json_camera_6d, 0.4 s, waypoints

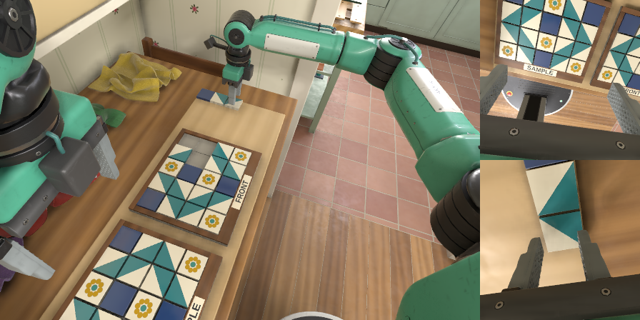R -17 -198 854, -8 62 78, 33 -72 61, 38. L -174 56 294, -9 62 78, 25 -74 62, 110. Base. Camera 1435, 9 -62 -78
{"right": {"position": [-0.017, -0.198, 0.854], "rotation": [-0.942, -0.305, 0.143, 0.326, -0.722, 0.610], "gripper": 0.038}, "left": {"position": [-0.174, 0.056, 0.294], "rotation": [-0.965, -0.249, 0.084, 0.246, -0.743, 0.622], "gripper": 0.110}, "base": [0.000, 0.000, 0.000]}

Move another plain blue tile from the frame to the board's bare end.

{"right": {"position": [-0.067, -0.106, 0.753], "rotation": [-0.961, -0.255, 0.103, 0.255, -0.688, 0.679], "gripper": 0.038}, "left": {"position": [-0.174, 0.056, 0.294], "rotation": [-0.965, -0.249, 0.083, 0.246, -0.744, 0.621], "gripper": 0.110}, "base": [0.000, 0.000, 0.000]}
